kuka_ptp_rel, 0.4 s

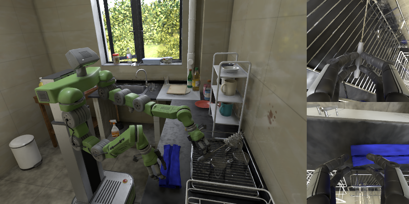R joints 17 -4 76 61 136 140 19, 578 -311 71, 42 4 -91, -8 100 0, 41, tips 18 -29 147, 18 29 146, -18 29 146, -18 -29 146. L joints -24 84 -10 23 158 77 -48, 797 -120 69, 49 -21 -84, 50 -72 48, 3, tips 19 14 145, 18 -5 144, -18 -10 145, -18 11 144. Torso joints 519. Camera 715 -945 739, -22 89 -40, 98 21 -5

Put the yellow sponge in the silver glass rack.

R: PTP_REL {A1 -0.74, A2 2.00, A3 1.25, A4 -2.41, A5 -1.35, A6 1.75, A7 -0.96}
R: GRIP(41.7)
L: PTP_REL {A1 1.44, A2 -2.66, A3 4.88, A4 6.55, A5 -1.28, A6 11.42, A7 -9.52}
L: GRIP(85.3)
L: SET_thumb({thumb_x 0.0, thumb_y 34.0, thumb_z 1.4})
L: SET_index({index_x 0.0, index_y -42.9, index_z 2.5})
L: SET_middle({middle_x 0.0, middle_y -42.3, middle_z 1.8})
L: SET_ring({ring_x 0.0, ring_y 41.6, ring_z 1.8})
SET_torso({t1 -6.8})
